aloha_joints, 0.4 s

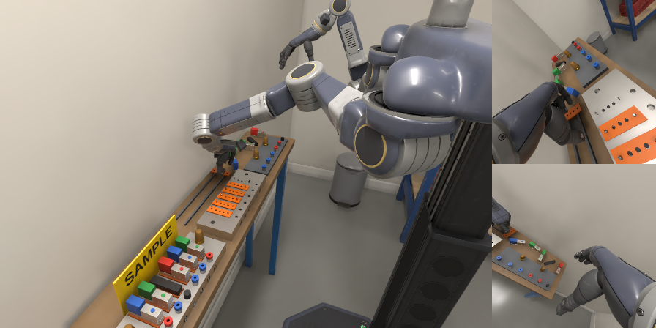R joints 78 70 -28 105 72 -116 4, 375 -434 324, 0 0 -100, 100 0 0, 96, tips 15 -12 123, 21 106 124, 4 106 125, -13 107 122, -28 104 102. L joints -50 87 120 59 -61 -72 -115, 518 -110 36, 5 -5 -100, 2 100 -5, 22, tips 17 -21 107, 17 -72 108, 7 -44 74, -10 -40 66, -22 -40 59. Torso joints 674. Base. Camera 156 661 581, 30 -80 -52, -93 -36 2
[-0.873, 1.520, 2.086, 1.022, -1.069, -1.259, -2.011, 0.23, 0.017, -0.021, 0.107, 0.017, -0.072, 0.108, 0.007, -0.044, 0.074, -0.010, -0.040, 0.066, -0.022, -0.040, 0.059, 1.361, 1.224, -0.495, 1.838, 1.249, -2.020, 0.062, 1.00, 0.015, -0.012, 0.123, 0.021, 0.106, 0.124, 0.004, 0.106, 0.125, -0.013, 0.107, 0.122, -0.028, 0.104, 0.102, 0.674, 0.000, 0.000, 0.000]

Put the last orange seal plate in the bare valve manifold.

[-0.776, 1.427, 2.041, 0.695, -1.120, -1.134, -1.800, 0.22, 0.016, -0.021, 0.106, 0.017, -0.072, 0.108, 0.007, -0.044, 0.074, -0.010, -0.040, 0.065, -0.021, -0.040, 0.059, 1.362, 1.225, -0.493, 1.840, 1.251, -2.022, 0.064, 1.00, 0.015, -0.012, 0.123, 0.021, 0.106, 0.124, 0.004, 0.106, 0.125, -0.013, 0.107, 0.122, -0.028, 0.104, 0.102, 0.674, 0.000, 0.000, 0.000]
